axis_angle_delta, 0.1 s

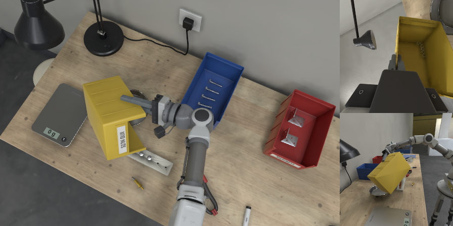R 616 314 245, -10 98 -19, -50 -21 -84, 3. Camera 401 59 1035, 29 14 -95, 44 -90 0

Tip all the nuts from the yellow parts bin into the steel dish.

position: 0.8 -0.7 -0.3; rotation: 0.76 0.65 0.00 4.1; gripper: 0.0
